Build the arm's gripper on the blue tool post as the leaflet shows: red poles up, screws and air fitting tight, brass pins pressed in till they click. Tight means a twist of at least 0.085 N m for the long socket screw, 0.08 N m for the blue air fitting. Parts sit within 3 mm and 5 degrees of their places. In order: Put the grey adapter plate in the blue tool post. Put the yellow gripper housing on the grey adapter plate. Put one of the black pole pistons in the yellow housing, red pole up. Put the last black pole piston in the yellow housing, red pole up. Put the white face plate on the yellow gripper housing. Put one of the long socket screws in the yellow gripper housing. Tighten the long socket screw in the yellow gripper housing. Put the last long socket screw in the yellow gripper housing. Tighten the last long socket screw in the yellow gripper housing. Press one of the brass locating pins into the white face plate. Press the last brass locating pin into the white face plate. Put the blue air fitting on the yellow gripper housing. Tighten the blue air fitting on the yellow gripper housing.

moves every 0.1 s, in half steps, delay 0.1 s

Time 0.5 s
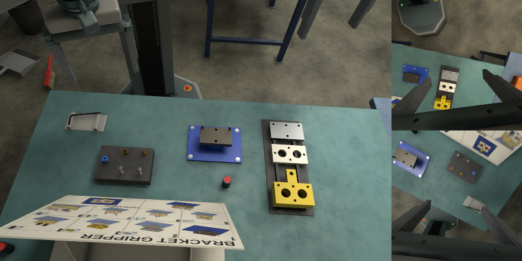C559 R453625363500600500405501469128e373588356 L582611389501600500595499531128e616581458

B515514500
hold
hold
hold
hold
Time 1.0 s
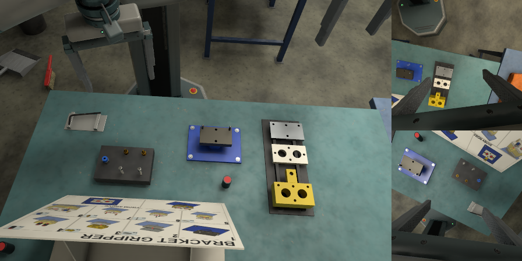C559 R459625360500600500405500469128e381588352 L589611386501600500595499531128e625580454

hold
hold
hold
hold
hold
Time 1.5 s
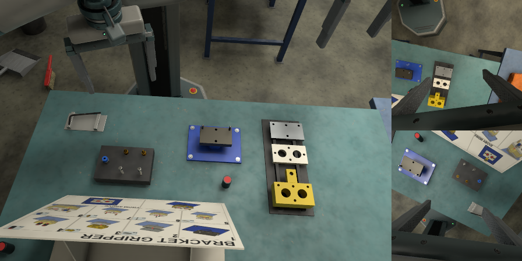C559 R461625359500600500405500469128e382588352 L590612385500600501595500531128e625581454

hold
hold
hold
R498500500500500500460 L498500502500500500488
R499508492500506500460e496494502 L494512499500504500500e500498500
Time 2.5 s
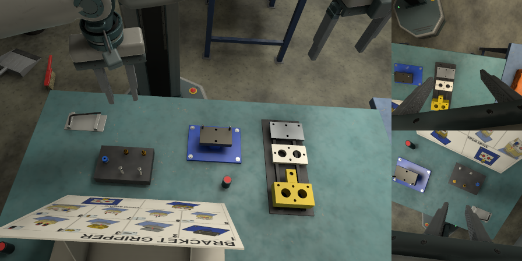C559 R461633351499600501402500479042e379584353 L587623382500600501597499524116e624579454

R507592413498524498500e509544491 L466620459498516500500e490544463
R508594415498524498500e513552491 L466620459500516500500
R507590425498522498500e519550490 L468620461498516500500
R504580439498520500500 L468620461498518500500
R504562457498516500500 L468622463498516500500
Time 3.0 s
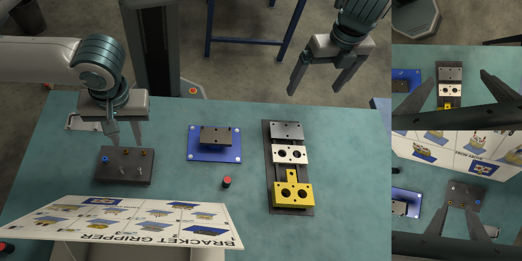C559 R463652333500600501400500496042e380591352 L581648372501600501599499511116e623587447

R501546474498512500500 L468624465498516500500e479572454
R501530486 L471614469498516500500
R499518494498504498500 L475600474498514500500
R500508498 L482574482498512500500
R500502500 L489552489498508500500
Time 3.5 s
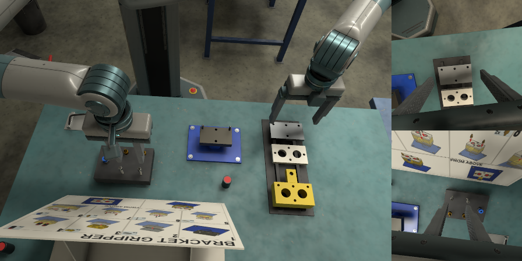C559 R464661328500600501400500503042e382597351 L575673365501600501600499500116e619600439

L493532495
L496520498498504500500
hold
hold
hold
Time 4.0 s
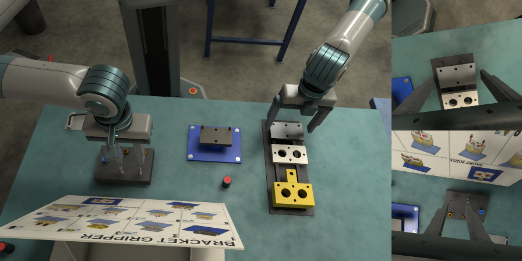C559 R464661328500600500400500503042e382597351 L574679364500600500600500496116e618604437

hold
hold
hold
R498496504 L498496502
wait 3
R498498502
hold
hold
L500506502
L500516502502500498500
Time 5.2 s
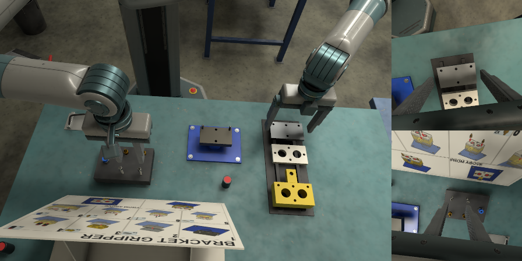C559 R464661328500600500400500503042e382597351 L574679364500600500600500496116e618604437

L500524502
L500526502
L500522502
L500516502
hold
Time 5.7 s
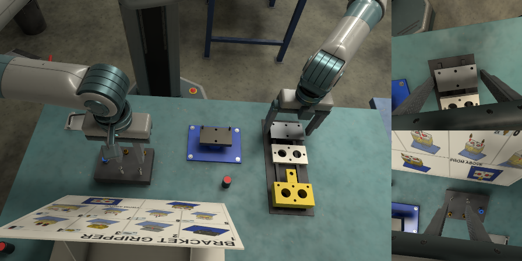C559 R464661328500600500400500503042e382597351 L574684364501600501600499496116e617606436

hold
hold
L498498502500500500460
L498498502500500500460
L498498502500500500460
L498498502498500500490
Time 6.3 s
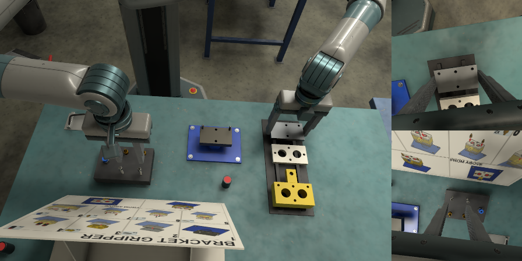C559 R464661328500600500400500503042e382597351 L574685364501600501600499496099e617607436

L498492502500500500490
L498484502500500500490
L500468502
L500454502
L498444502
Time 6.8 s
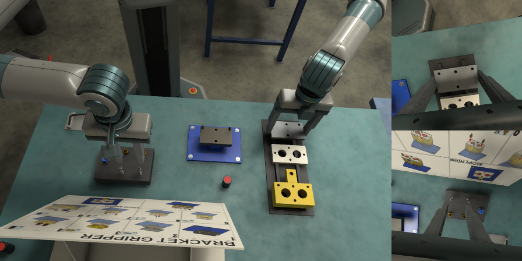C559 R464661328500600500400500503042e382597351 L574683364501600501600499496099e617606436

L498446502
L498456502
hold
hold
hold
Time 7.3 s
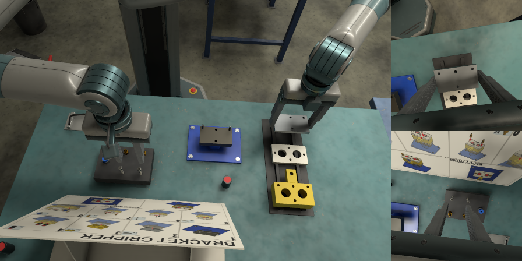C559 R464661328500600500400500503042e382597351 L574674364501600501600499496099e618602437

hold
L488484499
L476472496
L445464491
L416462488
L390466485e451482431
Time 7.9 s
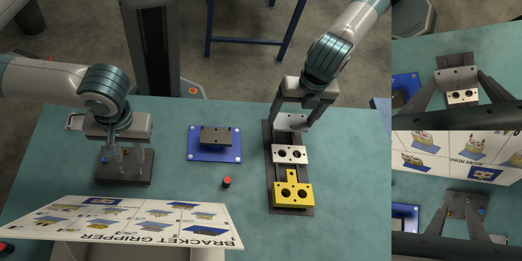C559 R464661328500600500400500503042e382597351 L571670363501600501600499496099e617600435

L378472482e440484424
L371478481e432486418
L369484481
L367490481
L369496481
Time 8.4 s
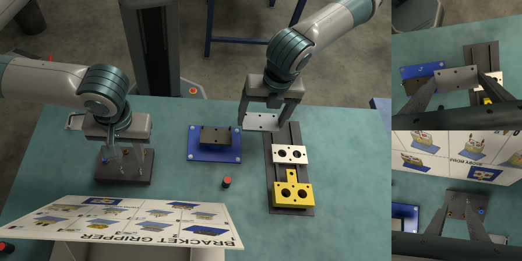C559 R464661328500600500400500503042e382597351 L546665359502600501600498496099e605597419

L380502484500500500500
L398508486
L425512491
L451514495
L474514499
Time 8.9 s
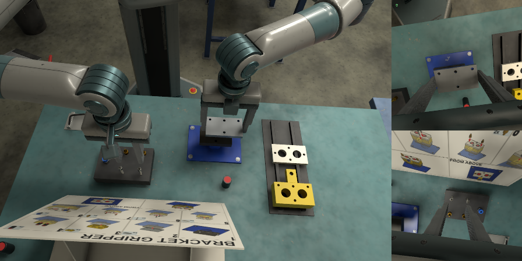C559 R463661328501600500400501503042e382597351 L522666354502600501600498496099e589598405

L490510499
L496506500
hold
hold
hold
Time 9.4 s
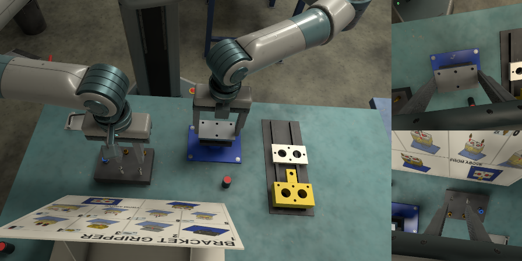C559 R463661328501600500400501503042e382597351 L519669354502600501600498496099e587599403

hold
hold
L502498504
L504498504
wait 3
L498498504
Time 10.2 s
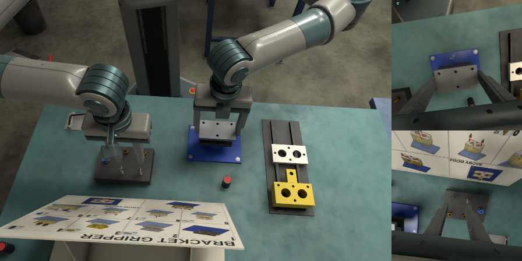C559 R463661328501600500400501503042e382597351 L519669354502600501600498496099e587599403

L498502504
L498504504
L500506504
L500506502
L502508502
hold
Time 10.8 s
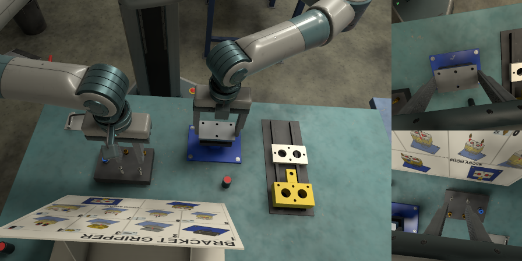C559 R463661328501600500400501503042e382597351 L519670354502600501600498496099e587600403

hold
hold
hold
L500508502
L500516502
L500520502
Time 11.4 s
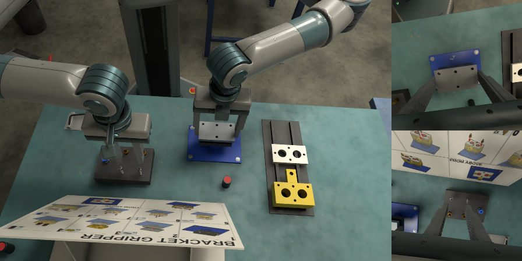C559 R463661328501600500400501503042e382597351 L519671354501600501600499496099e587601404

L500516502
L502510502
hold
hold
hold
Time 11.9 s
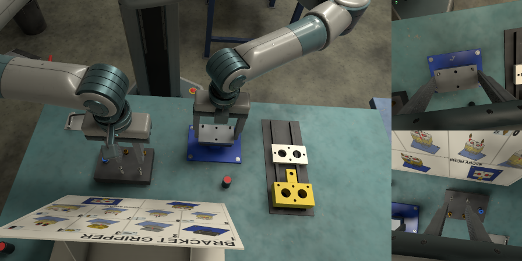C559 R463661328501600500400501503042e382597351 L519675354501600501600499496099e587603404

L502500502500500500514
L502500502500500500513
hold
hold
L498498504500492500500
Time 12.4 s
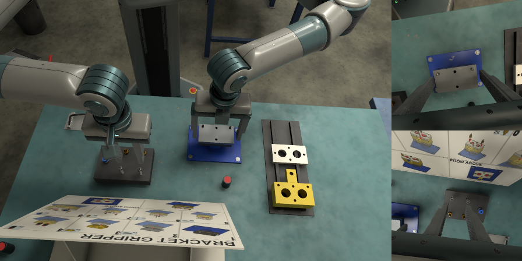C559 R463661328501600500400501503042e382597351 L520675354501600501600499496112e587603404

L498498504500454500500
L500496502500408498500
L500496502500376498500
L500496502498362498500e500500500
L500496504498358498500
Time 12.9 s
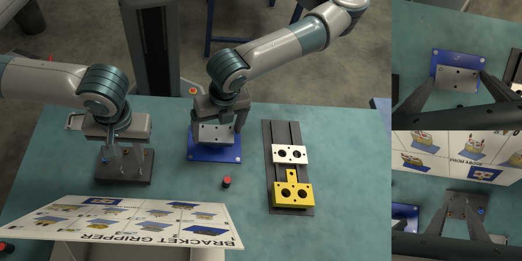C559 R463661328501600500400501503042e382597351 L519675354501600502593498536114e587604404

L500496504498356498495
L500496502498356500500
L500496502498356500500
L502496502498356500500
L500494504500364500500
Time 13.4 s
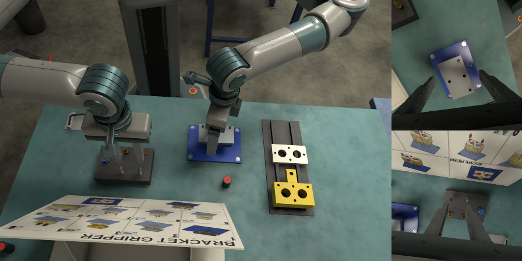C559 R463661328501600500400501503042e382597351 L519674354501600501516499599110e587604404

L500480502500404500500
L504464500500444500505
L519454486500466500500
L536454474500464498500
L556464456500458498500
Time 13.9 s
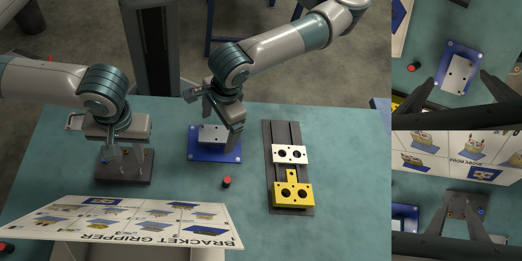C559 R463661328501600500400501503042e382597351 L520670353500600501451499587115e588603404

L569474445498456500500
L580486434498454500500
L587494429498454500500
L591500425498454500500
L591504425498454498500
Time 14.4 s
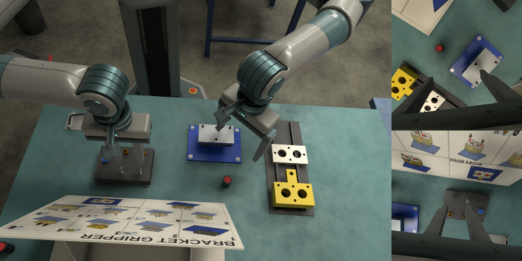C559 R463661328501600500400501503042e382597351 L534665341500600501426499567115e590600405

L591508425498452498500
L591512427498452498500
L591516429498452498500
L588520431498454498500
L580522436498456498500
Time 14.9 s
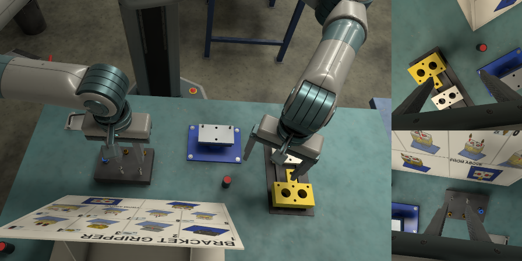C559 R463661328501600500400501503042e382597351 L554667325499600501407499538115e587600404

L573524442498458498500
L556524456498464498500
L539522470498472498500
L520518484498480498500
L511514493498486498500
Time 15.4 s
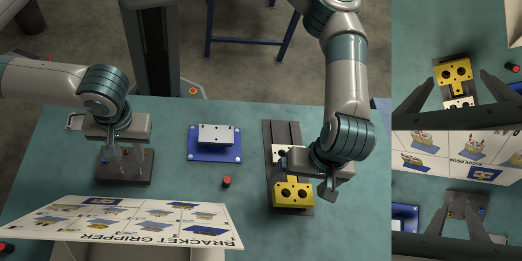C559 R463661328500600500400500503042e382597351 L568672314499600501400499510115e579602399

hold
hold
hold
hold
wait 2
L498498504
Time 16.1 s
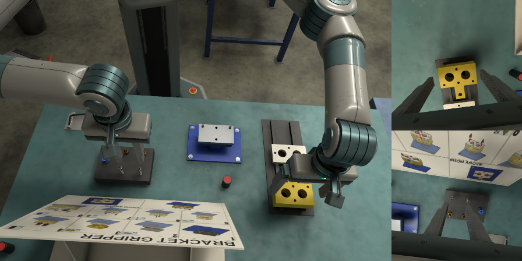C559 R463661328501600500400501503042e382597351 L570674313500600500400500504115e578603398

hold
hold
L498498504
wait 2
L500508504
L500518504498500500500
L500528504
L500530504
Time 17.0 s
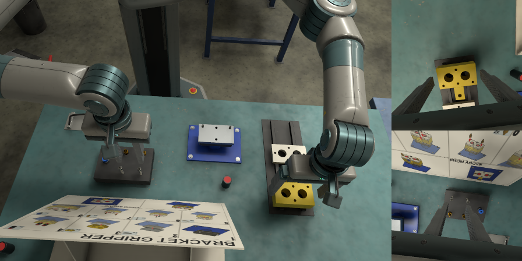C559 R463661328501600500400501503042e382597351 L569676313499600500400499504115e579604398

L500526504
L500518504
L498510502
hold
hold
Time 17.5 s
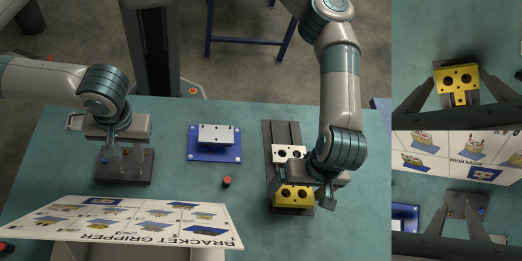C559 R463661328501600500400501503042e382597351 L569681313499600500400499504115e579607399

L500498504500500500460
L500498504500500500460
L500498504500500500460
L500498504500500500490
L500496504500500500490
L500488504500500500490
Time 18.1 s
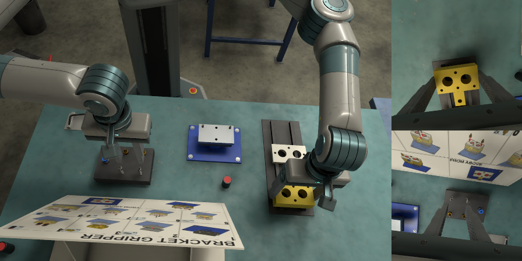C559 R463661328501600500400501503042e382597351 L569681313499600500400499504099e578607398

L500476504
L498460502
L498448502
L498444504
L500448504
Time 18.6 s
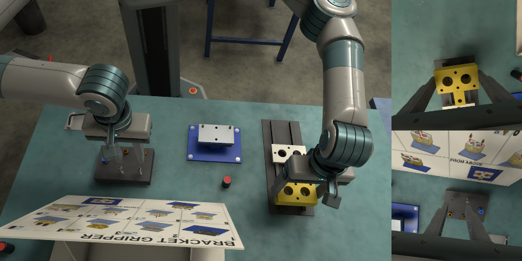C559 R464661328501600500400500503042e382597351 L569675313499600500400500504100e579605398

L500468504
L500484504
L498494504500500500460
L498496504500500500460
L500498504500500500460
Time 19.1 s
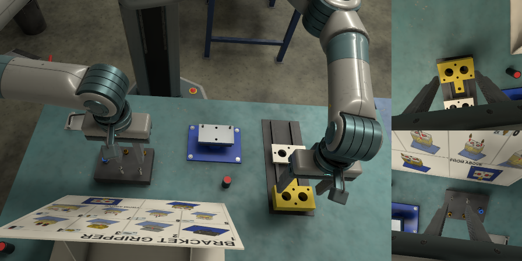C559 R463661328501600500400501503042e382597351 L569670313499600500400499504072e579601398

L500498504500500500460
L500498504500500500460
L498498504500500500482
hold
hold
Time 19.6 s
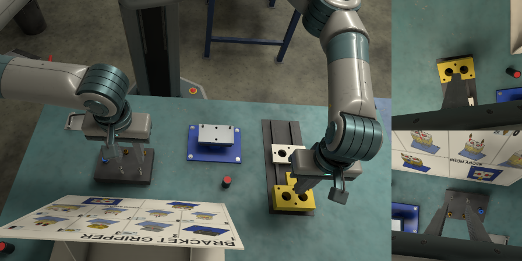C559 R463661328501600500400501503042e382597351 L569670313499600500400499504000e579601398

L500506500500500500540
L500514496500498500540
L499518494500496500540
L499518494498496500540
L502512496498498500540
L502510498498498500540
